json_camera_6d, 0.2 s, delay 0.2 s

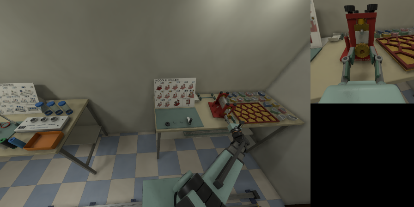R 649 122 914, 12 -69 72, 99 8 -9, 39. Base. Camera 791, 0 -72 -69
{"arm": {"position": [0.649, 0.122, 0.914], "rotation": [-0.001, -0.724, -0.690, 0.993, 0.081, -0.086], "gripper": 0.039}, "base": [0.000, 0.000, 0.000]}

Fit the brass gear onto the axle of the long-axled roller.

{"arm": {"position": [0.649, 0.121, 0.917], "rotation": [-0.001, -0.723, -0.691, 0.993, 0.081, -0.086], "gripper": 0.030}, "base": [0.000, 0.000, 0.000]}
